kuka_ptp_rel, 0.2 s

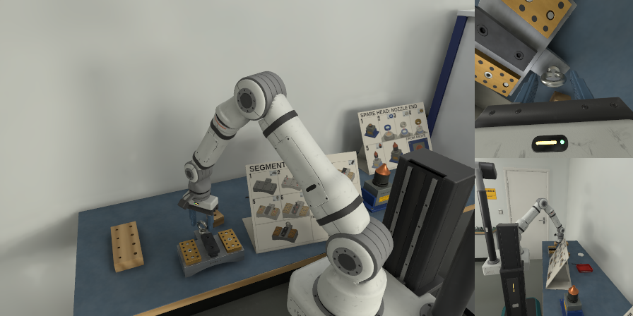R joints 70 40 107 0 33 -107, 240 -490 69, 0 0 -100, 60 -80 0, 55. Torso joints 588. Base. Camera 543 343 806, -41 -78 -47, -88 47 0

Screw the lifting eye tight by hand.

PTP_REL {A1 -0.02, A2 -0.11, A3 0.19, A4 -0.19, A5 -0.39, A6 -22.25}
